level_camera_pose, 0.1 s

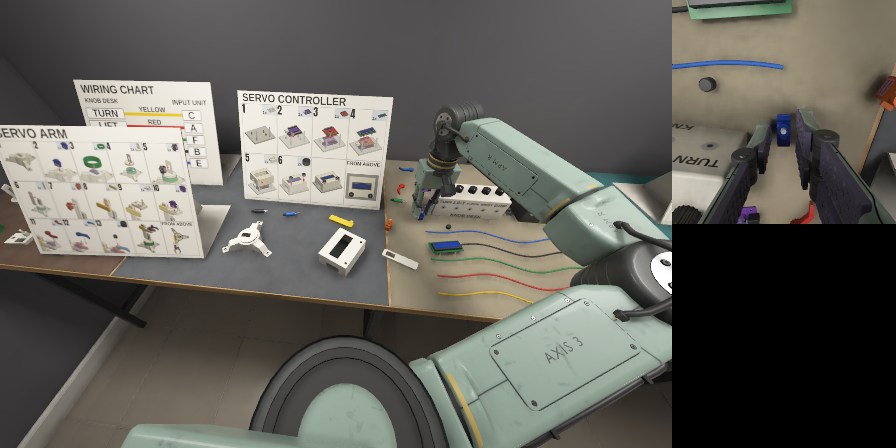R 243 445 455, 0 100 0, -100 0 -3, 22. Base. Camera 481, 0 75 67, 100 0 0
R561611364500600500400500497022 B500500500

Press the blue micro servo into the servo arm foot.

R561611364500600500400500497000
